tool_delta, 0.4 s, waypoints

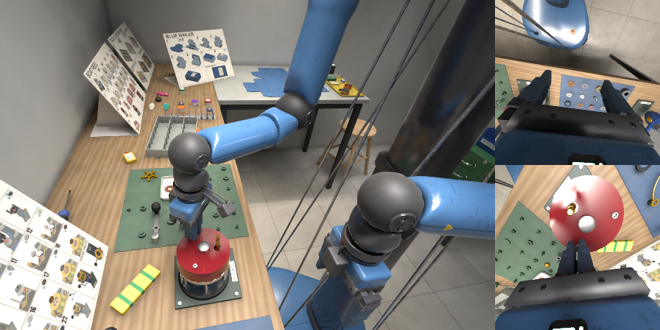R -79 512 398, 0 100 0, -36 0 -93, 9. L 203 453 244, 0 100 0, 21 0 -98, 94. Base. Camera 645, 6 61 79, 100 -9 0

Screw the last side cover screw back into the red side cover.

R499499501500500593491 L500500500 B500500500
